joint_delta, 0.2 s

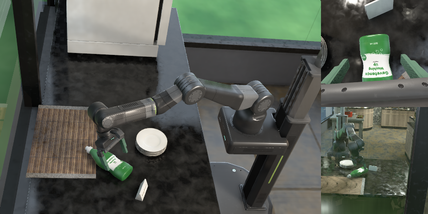R joints -21 74 17 23 102 63, 713 284 72, -34 28 -90, 63 78 0, 110. Torso joints 488. Camera 813 1412 1467, -15 -71 -69, -99 9 13

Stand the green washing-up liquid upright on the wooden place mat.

R501512511498479490500
